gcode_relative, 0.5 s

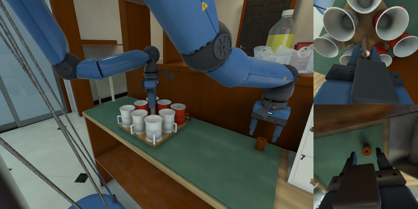R 596 -434 79, 13 0 -99, 0 -100 0, 59. L 449 2 135, 0 0 -100, 83 56 0, 33. Base. Camera -3 -444 393, 68 63 -38, 67 -74 -2

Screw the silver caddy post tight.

T2 G91 G1 X0.2 Y0.1 Z0.3 A0.0 B0.1 C-21.0 S21.5
